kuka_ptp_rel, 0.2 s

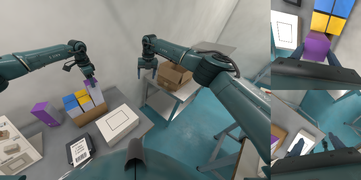R joints 93 5 -87 43 -90 94 37, 609 -70 318, 0 0 -100, 1 -100 0, 82. L joints 96 40 -97 71 -85 90 -20, 568 280 303, -1 2 -100, 77 63 1, 69. Torso joints 473. Base. Head 0 42. Camera 113 0 648, 74 0 -67, 0 -100 0

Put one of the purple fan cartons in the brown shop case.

R: PTP_REL {A1 -0.01, A2 -0.19, A3 -0.02, A4 -0.33, A5 -0.01, A6 0.01, A7 -0.14}
L: PTP_REL {A1 -1.25, A2 -0.11, A3 -0.22, A4 0.05, A5 -0.53, A6 -1.29, A7 0.17}
L: GRIP(65.6)
